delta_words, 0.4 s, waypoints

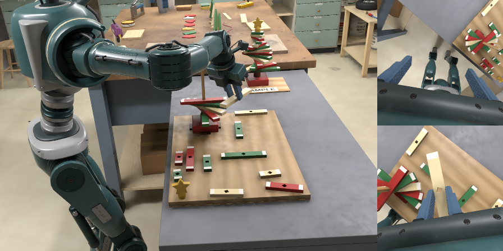R 110 513 1162, 26 91 33, 78 0 -62, 23. L -125 278 1481, 0 100 0, 44 0 -90, 110. Base. Camera 708, -3 47 88, 100 7 0

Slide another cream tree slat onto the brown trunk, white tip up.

R left 106 up 89 away 83 cw 29 close 10 L right 0
